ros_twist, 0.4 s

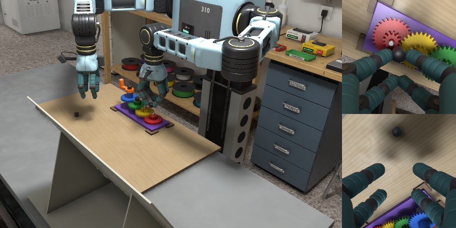R 494 -118 106, -1 0 -100, -65 -76 1, 31, tips 18 -24 131, 19 24 131, -19 24 131, -19 -24 131. L 349 34 88, 0 1 -100, 41 -91 -1, 12, tips 19 14 131, 19 -14 131, -19 -7 131, -19 5 131. Base. Camera 1020 806 608, -61 -62 -49, -73 68 4

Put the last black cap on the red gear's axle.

right_twist: {linear: {x: 0.056, y: -0.041, z: -0.091}, angular: {x: 0.00, y: 0.00, z: 0.00}}
right_gripper: {position: 0.031}
right_thumb: {thumb_x: 0.000, thumb_y: 0.000, thumb_z: 0.000}
right_index: {index_x: 0.000, index_y: 0.000, index_z: 0.000}
right_middle: {middle_x: 0.000, middle_y: 0.000, middle_z: 0.000}
right_ring: {ring_x: 0.000, ring_y: 0.000, ring_z: 0.000}
left_twist: {linear: {x: 0.001, y: -0.042, z: -0.005}, angular: {x: 0.00, y: 0.00, z: 0.00}}
left_gripper: {position: 0.000}
left_thumb: {thumb_x: 0.000, thumb_y: 0.000, thumb_z: 0.000}
left_index: {index_x: 0.000, index_y: 0.000, index_z: 0.000}
left_middle: {middle_x: 0.000, middle_y: 0.000, middle_z: 0.000}
left_ring: {ring_x: 0.000, ring_y: 0.000, ring_z: 0.000}
cmd_vel: {linear: {x: 0.000, y: 0.000}, angular: {z: 0.000}}
